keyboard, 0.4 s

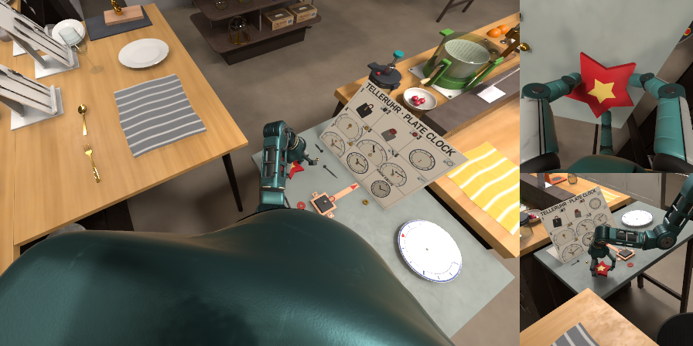R 117 719 420, 0 100 0, -96 0 -29, 79, tips 0 -50 152, 40 23 152, -41 24 152. Base. Camera 777, 0 88 47, 100 0 0

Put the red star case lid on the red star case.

> d29 r45 s47 e4 x15 index 1 -1 0
